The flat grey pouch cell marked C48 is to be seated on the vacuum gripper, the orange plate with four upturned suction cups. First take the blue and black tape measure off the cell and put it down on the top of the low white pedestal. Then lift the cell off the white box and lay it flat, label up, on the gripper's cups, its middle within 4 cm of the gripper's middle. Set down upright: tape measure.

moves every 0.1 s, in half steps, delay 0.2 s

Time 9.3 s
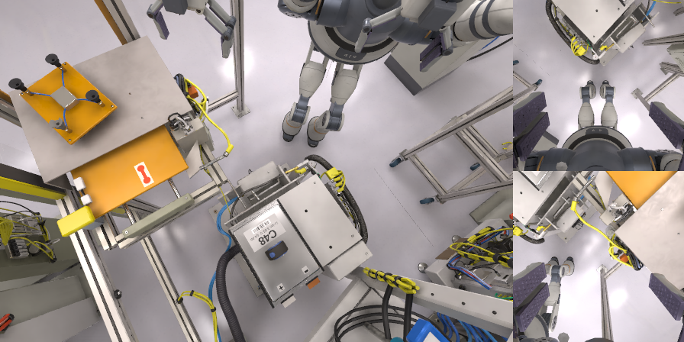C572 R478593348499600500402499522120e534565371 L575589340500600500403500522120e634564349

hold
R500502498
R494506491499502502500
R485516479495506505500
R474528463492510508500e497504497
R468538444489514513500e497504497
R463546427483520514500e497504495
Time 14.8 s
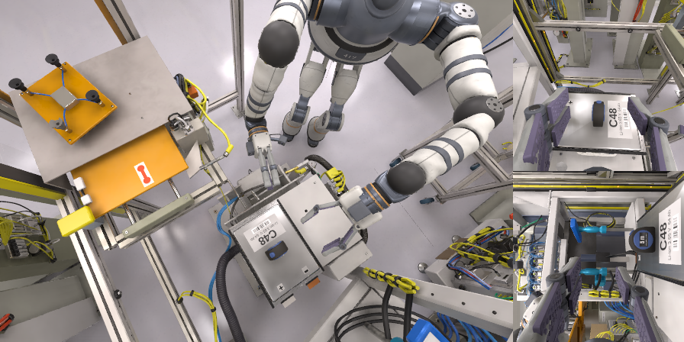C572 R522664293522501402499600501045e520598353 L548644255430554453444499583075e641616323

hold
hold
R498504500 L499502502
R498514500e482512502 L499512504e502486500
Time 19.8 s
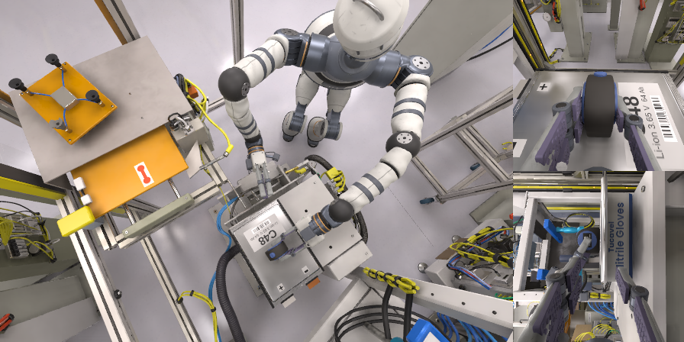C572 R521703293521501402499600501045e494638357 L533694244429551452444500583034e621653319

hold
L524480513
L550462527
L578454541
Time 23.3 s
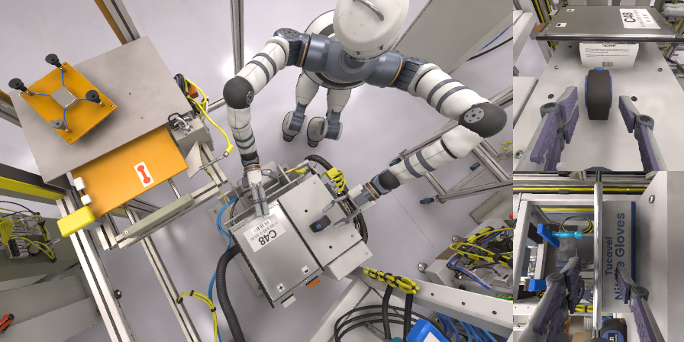C572 R518706274522501402499600500045e497642353 L585707273430552451443501582054e654623324

R503500454 L522454521500504500500e604540530
R502498458 L516460517e577534526
R501500471 L511474510500504502500e546524518
Le520512507
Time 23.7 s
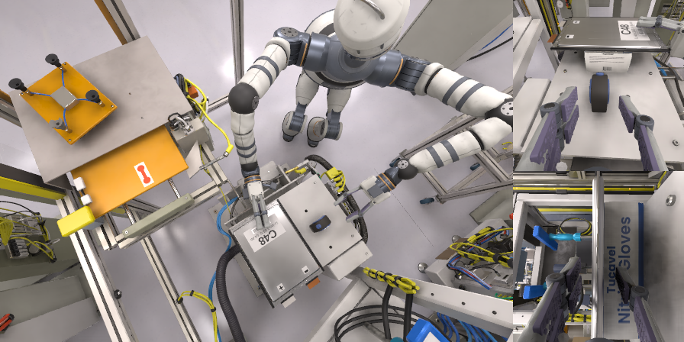C572 R519706264522501402499600501045e501645350 L591696278430552451443501582054e678627330

R501500498500500498500
hold
hold
R500500500500500500460 L500500502
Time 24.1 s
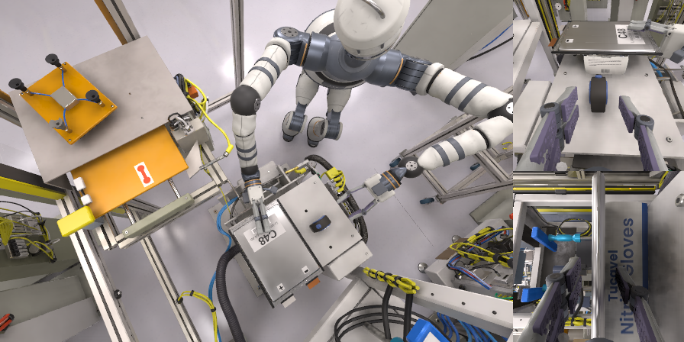C572 R519705261522501402500600501045e502646349 L592694278429552452444500583054e683630333

R500500500500500500460
R500500500500500500460
hold
R500500500500500500460
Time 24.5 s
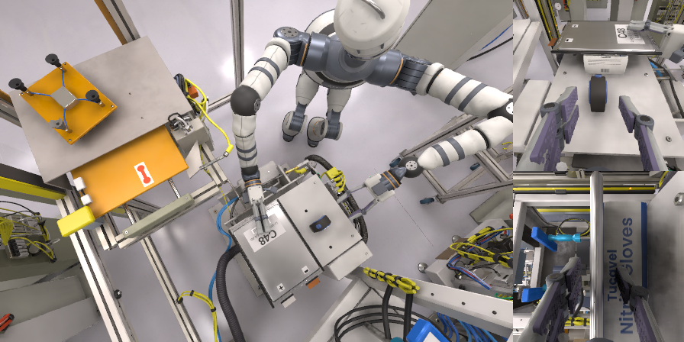C572 R519706261522500402500600501045e502647349 L592694279429551452444500583054e684630333

R500500500500500500474
hold
hold
hold
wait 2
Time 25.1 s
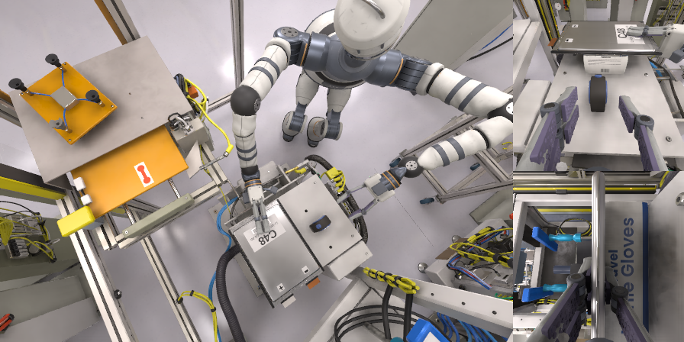C572 R519705261522500402500600500011e502647349 L592694279429551452444500583054e684630333

hold
R498490500498500499500
R499474502495500497500
R501454504493506496500
R507438504492514494500
R518436506488520493500
R525444508488522495500
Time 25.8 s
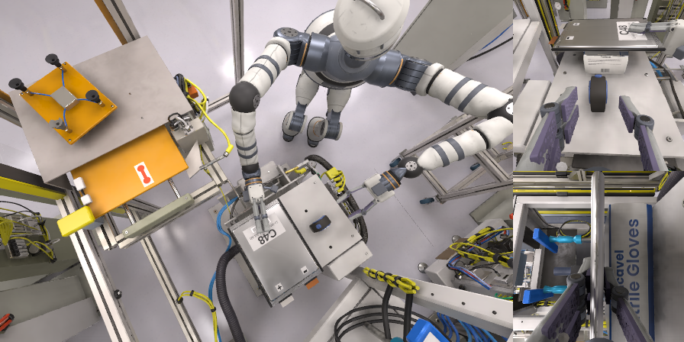C572 R519701262518501402500600501011e502643350 L592694278429552452444500583054e684630333

R523458511489522497500
R520470507489516499500
R511482503
R504488501491500498500
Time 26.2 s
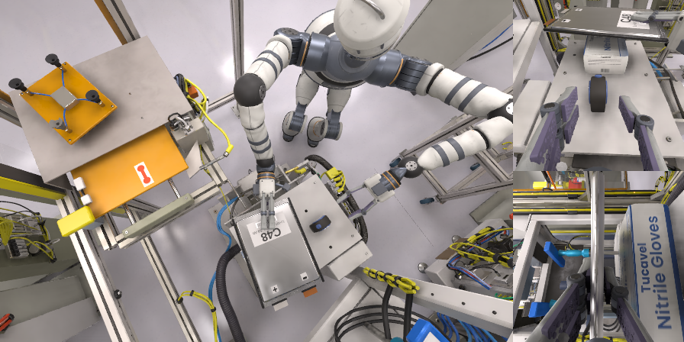C572 R523693265500500400501600500011e505636350 L592694278429552452444500583054e684630333

L500498500
hold
hold
hold
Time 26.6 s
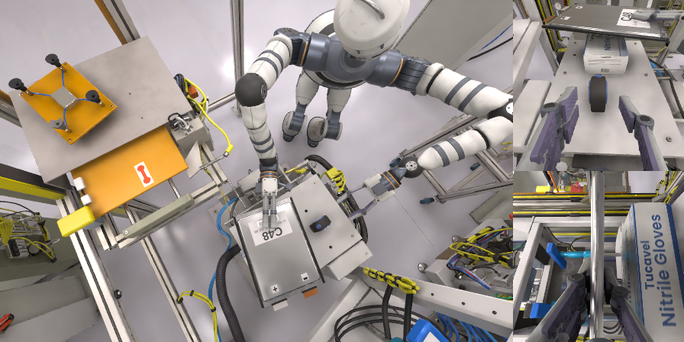C572 R523693265499499400501600499011e506635350 L592694278429552452444500583054e684630333

hold
R500492500
hold
R500492500491500498500
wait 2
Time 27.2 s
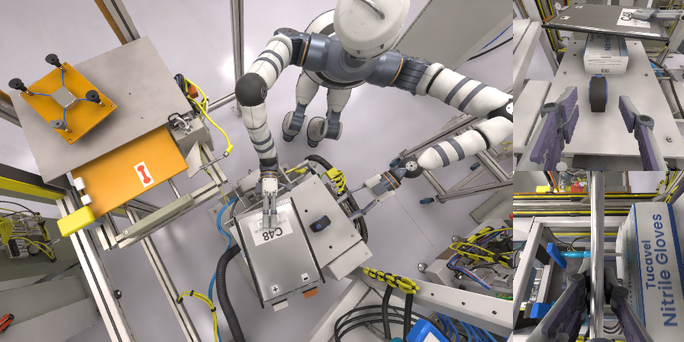C572 R524692265499499400501600499011e506635350 L592694278429552452444500583054e684630333

hold
R500486502491500496500 L500494502
R500478502e497494503 L500486502e497486503
R500466502489500499500e494484508 L500476502e495474503
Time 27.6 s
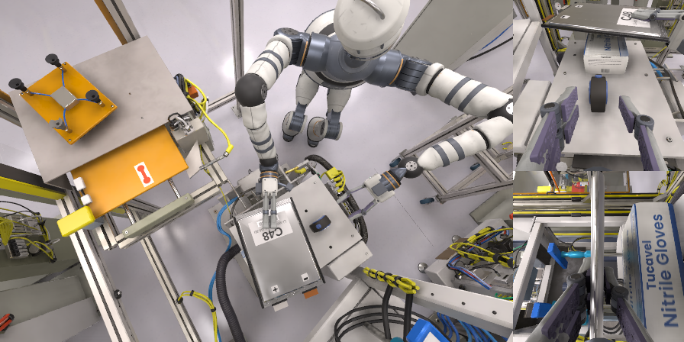C572 R524692265499498400501600498011e506635350 L592694278429552452444500583054e684630333

R500458500e492478510 L500466500e495464503
R500452500e491472513 L500458500e495456505
R500446500491500496500e491464515 L500450500e494450508
R502438501e492460516 L500444502498500500500e492442510
